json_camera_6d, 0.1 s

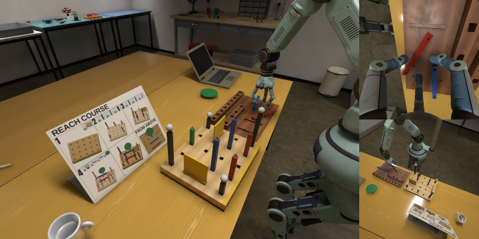R 463 -98 1086, 7 89 45, -44 -38 81, 52, tips 0 -34 147, 30 17 147, -29 16 147. Base. Camera 1373, -1 -81 -58
{"arm": {"position": [0.463, -0.098, 1.086], "rotation": [-0.895, 0.256, -0.365, -0.440, -0.380, 0.814], "gripper": 0.052, "thumb": [0.000, -0.034, 0.147], "index": [0.030, 0.017, 0.147], "middle": [-0.029, 0.016, 0.147]}, "base": [0.000, 0.000, 0.000]}

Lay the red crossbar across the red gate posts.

{"arm": {"position": [0.465, -0.074, 1.107], "rotation": [-0.898, 0.262, -0.353, -0.433, -0.387, 0.814], "gripper": 0.052, "thumb": [0.000, -0.034, 0.147], "index": [0.029, 0.017, 0.147], "middle": [-0.029, 0.016, 0.147]}, "base": [0.000, 0.000, 0.000]}
